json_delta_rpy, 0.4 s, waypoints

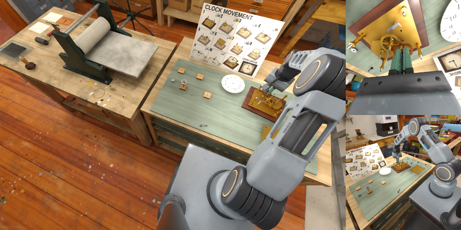R 596 -81 107, 0 0 -100, 41 91 0, 5. Base. Camera -3 191 729, 40 17 -90, 39 -92 0

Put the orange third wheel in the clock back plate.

{"arm": {"position": {"x": -0.6, "y": -0.2, "z": -17.2}, "rotation": {"roll": -0.2, "pitch": -0.1, "yaw": 0.9}, "grip": 0.00}, "base": {"forward": 0.1, "left": 0.0, "turn_left": 0.0}}
